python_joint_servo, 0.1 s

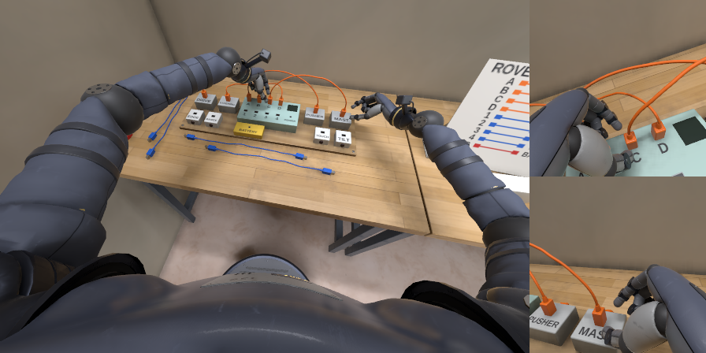R joints 40 49 -39 80 85 -28 21, 685 -273 844, 29 68 -67, 95 -16 25, 17, tips 15 25 125, 15 69 125, 6 44 74, -10 40 66, -21 39 59. L joints 81 20 -90 56 79 -39 42, 745 48 848, 0 -40 -92, -100 9 -3, 17, tips 15 -24 124, 15 -69 125, 7 -44 74, -10 -40 66, -21 -40 59. Torso joints 602. Base. Camera 118 4 1297, 51 4 -86, 8 -100 0
right.servo_j([0.690, 0.859, -0.683, 1.396, 1.480, -0.484, 0.359])
right.gripper.move(0.017)
right.move_thumb(0.015, 0.025, 0.125)
right.move_index(0.015, 0.069, 0.125)
right.move_middle(0.006, 0.044, 0.074)
right.move_ring(-0.010, 0.040, 0.066)
right.move_little(-0.021, 0.039, 0.059)
left.servo_j([1.422, 0.347, -1.565, 0.985, 1.384, -0.679, 0.740])
left.gripper.move(0.017)
left.move_thumb(0.015, -0.024, 0.124)
left.move_index(0.015, -0.069, 0.125)
left.move_middle(0.007, -0.044, 0.074)
left.move_ring(-0.010, -0.040, 0.066)
left.move_little(-0.021, -0.040, 0.059)
torso.move(0.602)
base.move(0.000, 0.000, 0.000)

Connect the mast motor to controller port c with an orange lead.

right.servo_j([0.572, 0.978, -0.665, 1.610, 1.248, -0.391, 0.573])
right.move_thumb(0.014, 0.024, 0.125)
right.move_middle(0.007, 0.043, 0.074)
left.servo_j([1.393, 0.431, -1.520, 1.059, 1.439, -0.655, 0.711])
left.move_index(0.015, -0.070, 0.125)
left.move_middle(0.007, -0.044, 0.073)
left.move_ring(-0.010, -0.041, 0.066)
left.move_little(-0.021, -0.039, 0.060)
base.move(0.000, 0.000, 0.001)
